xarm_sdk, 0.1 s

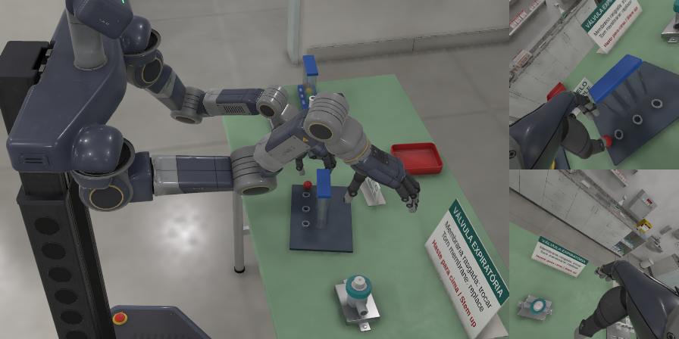R 620 -254 1225, 0 0 -100, 100 0 0, 96, tips 15 -12 123, 21 106 124, 4 106 125, -13 107 122, -28 104 102. L 524 183 901, 0 -1 -100, -99 17 0, 41, tips 14 -19 125, 24 -74 125, 7 -74 125, -10 -41 66, -21 -39 60. Base. Camera 409 -1283 2204, -2 75 -66, 100 2 0
right.set_servo_cartesian([619.5, -253.6, 1225.5, 179.9, -0.1, 90.0])
right.set_gripper_position(850)
right.move_thumb(15.0, -12.0, 123.1)
right.move_index(21.1, 105.6, 124.2)
right.move_middle(3.9, 106.2, 125.3)
right.move_ring(-12.5, 106.7, 121.6)
right.move_little(-28.2, 104.4, 102.2)
left.set_servo_cartesian([523.6, 183.2, 901.1, -179.8, -0.5, -99.6])
left.set_gripper_position(359)
left.move_thumb(14.4, -18.8, 124.5)
left.move_index(23.9, -74.3, 125.3)
left.move_middle(6.8, -74.5, 125.5)
left.move_ring(-9.9, -40.5, 66.0)
left.move_little(-21.4, -38.7, 59.9)
base.move(0.0, 0.0, 0.0)

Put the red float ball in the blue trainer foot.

right.set_servo_cartesian([619.7, -253.7, 1225.4, 179.9, -0.1, 90.0])
left.set_servo_cartesian([519.3, 190.0, 900.4, -179.8, -0.5, -99.6])
left.set_gripper_position(355)
left.move_thumb(14.5, -18.5, 124.5)
left.move_middle(6.8, -74.6, 125.5)
left.move_ring(-9.9, -40.5, 65.7)
left.move_little(-21.2, -38.6, 60.0)
base.move(-0.2, 0.1, 0.0)
